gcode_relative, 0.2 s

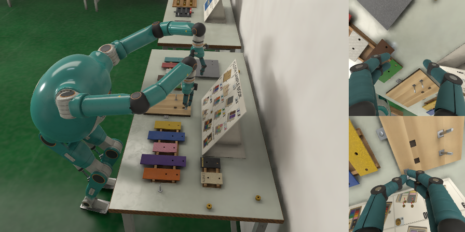R 583 17 923, -1 6 -100, 13 99 6, 0, tips 0 -7 145, 12 8 147, -12 5 146. L 590 289 966, 0 0 -100, 77 -64 0, 70, tips 0 44 146, 12 -43 147, -12 -43 147. Base. Camera 733 -1143 1813, -14 76 -64, 98 19 1

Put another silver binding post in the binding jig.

T1 G91 G1 X-4.7 Y12.1 Z-1.8 A0.4 B0.1 C2.5 S0.0
T2 G91 G1 X4.5 Y16.9 Z-1.7 A-0.1 B0.1 C4.5 S80.2
T2 M100 (thumb) 0.0 4.7 0.1
T2 M100 (index) 0.0 -4.5 0.2
T2 M100 (middle) 0.0 -4.1 0.2
